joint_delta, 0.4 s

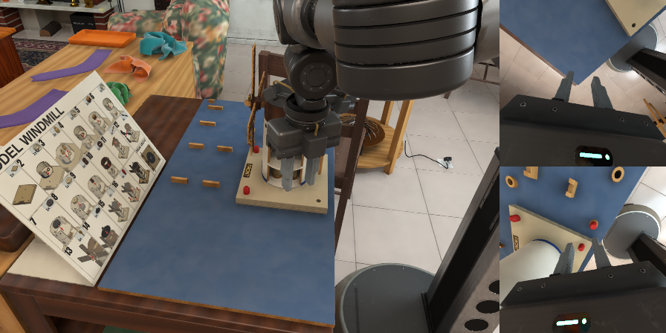R joints 75 13 -120 114 -63 -37 62, 380 -105 101, 17 5 -98, -80 -58 -17, 34. L joints 88 43 -103 120 -78 -9 108, 429 283 233, 0 0 -100, -85 -53 0, 34. Torso joints 906. Base. Camera 426 811 661, 13 -78 -61, -98 -18 1

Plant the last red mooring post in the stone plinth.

R506384413483374471474500 L500500500500500501500500 B500500500
